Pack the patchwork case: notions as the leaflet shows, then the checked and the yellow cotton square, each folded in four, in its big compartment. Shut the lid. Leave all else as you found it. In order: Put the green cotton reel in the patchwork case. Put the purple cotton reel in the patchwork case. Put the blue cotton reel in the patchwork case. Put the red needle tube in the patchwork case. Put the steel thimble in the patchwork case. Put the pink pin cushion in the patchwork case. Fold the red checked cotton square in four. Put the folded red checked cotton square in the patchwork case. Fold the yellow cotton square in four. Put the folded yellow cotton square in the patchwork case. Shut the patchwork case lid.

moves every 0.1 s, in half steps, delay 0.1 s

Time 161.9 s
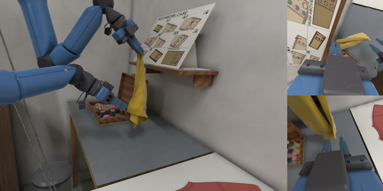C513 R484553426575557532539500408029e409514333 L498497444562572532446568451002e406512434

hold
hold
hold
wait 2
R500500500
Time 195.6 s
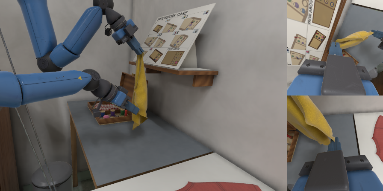C513 R498554422568559543560488421001e410514333 L497498447564572528445568451002e405513435

R517460480475478494500 L494504521496506499500
R519458481475476494500 L495504523496506499500
R519458481474476492500 L494504525495506497500
R520456483472476492500 L494506527493508498500
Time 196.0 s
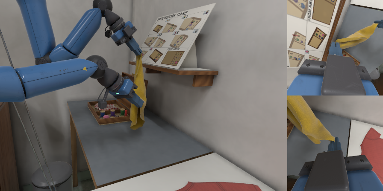C513 R502545417564564543572470437001e411514334 L496499452565572522443566451002e402513437

R522454484473478494500 L494506527493508498500
R526450489475478494500 L495504529495508497500
R527448493474478492500 L495506529495510497500
R530446494472476492500 L497508528494510500500
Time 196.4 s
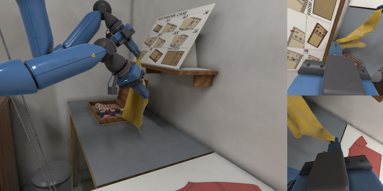C513 R507534415560569540579455458001e416514338 L495500459568572514441565452002e399514439

R530444496473476494500 L497508530494508500500
R533442498475478494500 L499506528493508498500
R534440500475478494500 L500506525495508497500
R532440500473476494500 L499504521496506499500
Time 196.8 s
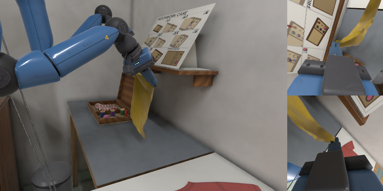C513 R514521414557574536582445483001e426512346 L494502465569572506438563453002e399514441

R532440500473476494500 L498504520496506499500
R531442498475478494500 L499504517496506499500
R529446499477480493500 L498504513497504499500
R525456498482484495500 L499502511498504501500
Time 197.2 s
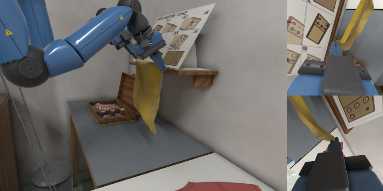C513 R521508414555578531580440508001e437507354 L494503469570572501437562453002e399514442

R516468499487488498500 L499500509
R510480499491492499500 L499500504
L499500503499500498500
R500498500499500498500
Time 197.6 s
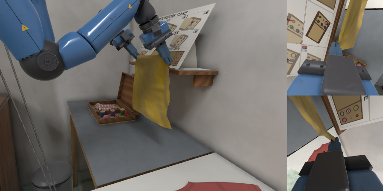C513 R524504414554579529578440518001e442504357 L494503470570572499436561454002e400513443

hold
L500500500
hold
hold
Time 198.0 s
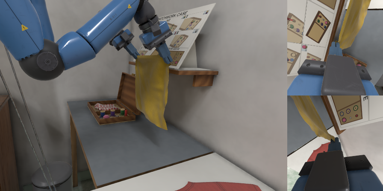C513 R524503414554579529578440517001e441504357 L494503470570572499436562454002e400513443

hold
hold
hold
hold
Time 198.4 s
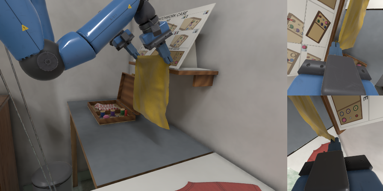C513 R524503414554579529578440517001e441504357 L494503470570572499436561454002e400513443

hold
hold
hold
hold
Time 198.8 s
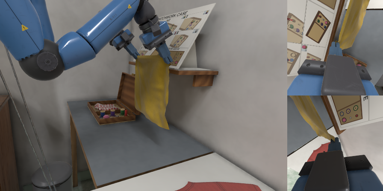C513 R524503414554579529578440517001e441504357 L494503470570572499436561454002e400513443

hold
hold
hold
hold
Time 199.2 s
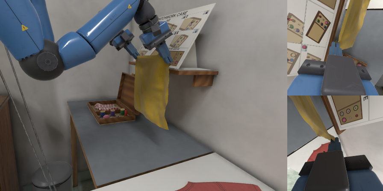C513 R524503414554579529578440517001e441504357 L494503470570572499436561454002e400513443

hold
hold
R500502500 L500502500
R500512500e502512499 L498512501e503512501
R500526500e502528499 L498526501e503528501
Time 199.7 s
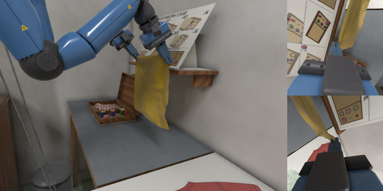C513 R524505414554579529578440517001e441505357 L494504470570572499436561454002e399515443

R500540500e500538500 L500540500e500538500
R500548500e497542497 L502550499e495542497
R500550500e497544497 L500550500e495542497
R499544498e499542498 L498542501e500542500
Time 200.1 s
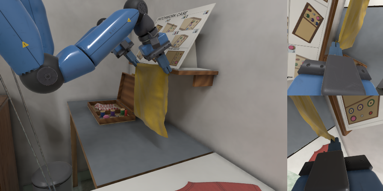C513 R524515414554579529578440517001e441515357 L494515470570572499436561454002e398524443

R499540498e500542500 L497540499e500542500
R500538500e503540501 L499540498e503542501
R500540500e503540501 L500540500e503542501
R500542500e500540500 L500542500e501540502
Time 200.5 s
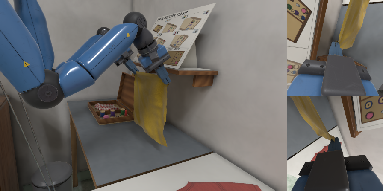C513 R524524414554579529578440517001e441524357 L494524470570572499436561454002e399533443

R500540500e500540500 L500542500e500540500
R498538501e500540500 L500540500e503540501
R498532501e503538503 L500532500e508540504
R500520500e506530504 L500520500e510532505
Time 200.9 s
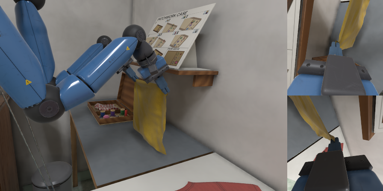C513 R524533414554579529578440517001e441533357 L494533470570572499436561454002e399542443

hold
hold
L497498499500502500500
L497500499
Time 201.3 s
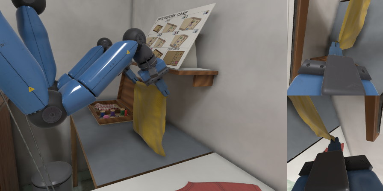C513 R524534414554579529578440517001e441535357 L494534470570572499436561454002e400544443

L500500500500500500500
hold
L500500500
hold
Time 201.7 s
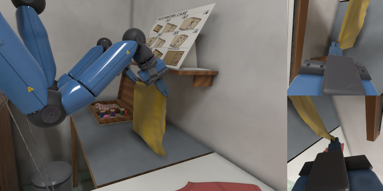C513 R524534414554579529578440517001e441535357 L494534470570572499436561454002e400544443

hold
hold
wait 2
R482512489 L480510490501500502500
R462524479 L460522480503498501500
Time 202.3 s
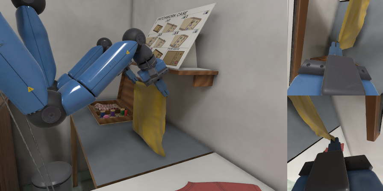C513 R524534414554579529578440517001e440536356 L494534470570572499436561454002e398544442

R446534471498498501500 L444530470503496503500
R436540466497498503500 L434538465502496506500
R433550463496500508500 L431548464501498510500
R431560464495500510500 L431558462500498513500
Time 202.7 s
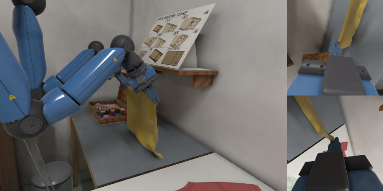C513 R511543407553580528579441519001e428542347 L481542463567574502435560453002e381545434

R429564464495500510500 L429564462499496515500
R429564464494500513500 L429564462499496515500
R429562462494498513500 L427562463497496516500
R429560462494500513500 L427558463497496518500
